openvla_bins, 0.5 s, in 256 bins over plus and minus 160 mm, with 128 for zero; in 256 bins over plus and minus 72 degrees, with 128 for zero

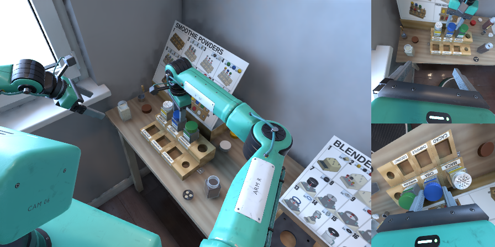R -26 -38 938, -2 66 75, -44 -68 58, 47. L -305 -64 790, 51 28 81, 53 64 -55, 110. Base. Camera 1624, 2 -66 -75

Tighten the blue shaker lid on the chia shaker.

128 128 128 126 181 189 102 128 128 128 128 128 128 255 128 128 128
